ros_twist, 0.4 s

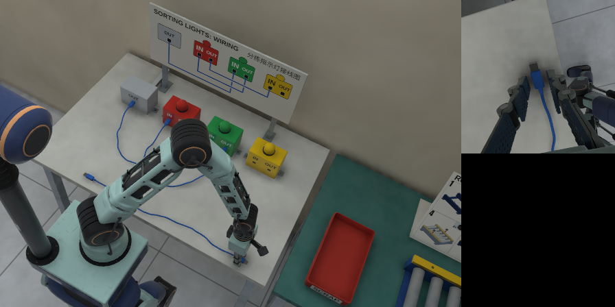R 258 -364 24, 0 -11 -99, -100 1 0, 30. Base. Camera -347 -420 1468, 55 16 -82, 45 -88 13

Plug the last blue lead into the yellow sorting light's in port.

twist: {linear: {x: 0.000, y: 0.000, z: 0.000}, angular: {x: 0.00, y: 0.00, z: 0.00}}
gripper: {position: 0.000}
cmd_vel: {linear: {x: 0.000, y: 0.000}, angular: {z: 0.000}}
